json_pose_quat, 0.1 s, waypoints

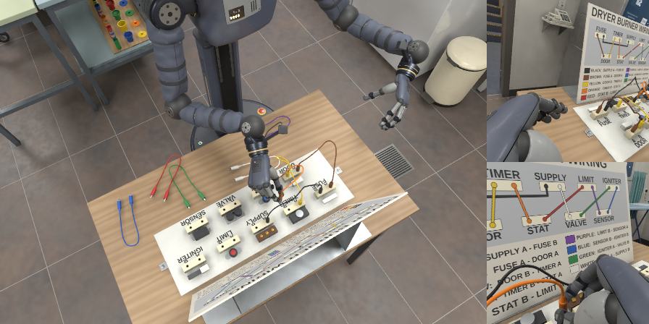R 614 -174 99, 62 23 -75, 60 -76 26, 1, tips 16 36 124, 16 59 125, 7 45 62, -10 43 56, -22 41 51. L 539 236 140, -15 -79 -59, -96 25 -9, 96, tips 15 12 123, 21 -106 124, 4 -106 125, -13 -107 122, -28 -104 102. Camera 941 -442 1131, -42 20 -89, 51 86 -4
{"right": {"position": [0.614, -0.174, 0.099], "rotation": [0.009, 0.867, 0.350, 0.355], "gripper": 0.001, "thumb": [0.016, 0.036, 0.124], "index": [0.016, 0.059, 0.125], "middle": [0.007, 0.045, 0.062], "ring": [-0.010, 0.043, 0.056], "little": [-0.022, 0.041, 0.051]}, "left": {"position": [0.539, 0.236, 0.140], "rotation": [0.333, 0.529, -0.718, 0.307], "gripper": 0.096, "thumb": [0.015, 0.012, 0.123], "index": [0.021, -0.106, 0.124], "middle": [0.004, -0.106, 0.125], "ring": [-0.013, -0.107, 0.122], "little": [-0.028, -0.104, 0.102]}}

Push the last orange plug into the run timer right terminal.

{"right": {"position": [0.634, -0.163, 0.074], "rotation": [0.006, 0.862, 0.346, 0.371], "gripper": 0.000, "thumb": [0.017, 0.044, 0.122], "index": [0.017, 0.052, 0.123], "middle": [0.007, 0.045, 0.063], "little": [-0.021, 0.041, 0.052]}, "left": {"rotation": [0.333, 0.531, -0.718, 0.303]}}
